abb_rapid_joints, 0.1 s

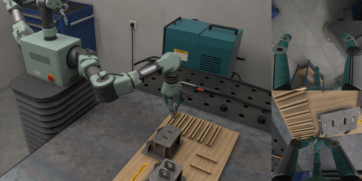R joints 81 132 -69 98 -124 120 -31, 53 -692 181, 7 -7 -99, -73 67 -10, 1, tips 0 -12 146, 5 4 145, -5 4 145. L joints 136 56 -97 113 -106 138 -82, 347 289 330, 0 0 -100, 0 -100 0, 142, tips 0 82 147, 71 -41 147, -71 -41 147. Torso joints 328. Base. Camera -881 -1075 911, 72 44 -54, 53 -85 0
T_ROB_R: MoveAbsJ [80.6,132.0,-68.8,97.9,-123.8,120.2,-30.7], vmax, fine, tool0;
T_ROB_R: g_MoveTo 1.4;
T_ROB_R: Set_thumb [0.0,-12.3,146.0];
T_ROB_R: Set_index [5.4,3.9,145.5];
T_ROB_R: Set_middle [-5.5,4.4,144.8];
T_ROB_L: MoveAbsJ [136.3,56.5,-97.4,113.2,-106.0,138.3,-81.6], vmax, fine, tool0;
T_ROB_L: g_MoveTo 142.1;
T_ROB_L: Set_thumb [0.0,82.0,146.6];
T_ROB_L: Set_index [71.1,-41.0,146.5];
T_ROB_L: Set_middle [-71.1,-41.0,146.5];
Set_torso [328.4];
Set_base [0.0,0.0,0.0];

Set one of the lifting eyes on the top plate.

T_ROB_R: MoveAbsJ [76.1,136.8,-70.1,90.3,-116.3,116.1,-60.8], vmax, fine, tool0;
T_ROB_R: g_MoveTo 5.5;
T_ROB_R: Set_thumb [0.0,4.6,136.0];
T_ROB_R: Set_index [-11.7,-7.9,132.7];
T_ROB_R: Set_middle [12.2,-7.2,131.3];
